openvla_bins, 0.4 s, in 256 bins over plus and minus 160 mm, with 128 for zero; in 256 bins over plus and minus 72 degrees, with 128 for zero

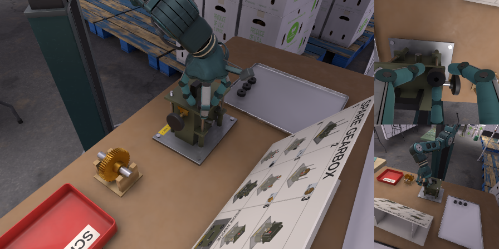R 40 -49 627, -1 71 71, -88 34 -35, 46, tips 0 -32 153, 27 15 152, -27 16 153. Base. Camera 571, 1 -71 -70

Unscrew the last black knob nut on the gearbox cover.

128 128 128 127 148 148 79 128 128 128 128 128 128 128 128 128 128 128 128
